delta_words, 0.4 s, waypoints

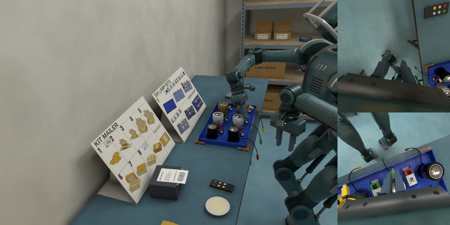R 332 717 1244, 23 91 -34, -52 -18 -83, 9. L 376 626 839, 0 100 0, -61 0 79, 39. Base. Camera 1605, -5 47 88, 100 10 0

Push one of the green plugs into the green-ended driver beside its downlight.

R left 10 up 19 away 19 tipaway 8 ccw 1 tipleft 11 close 9 L right 0 B500500500
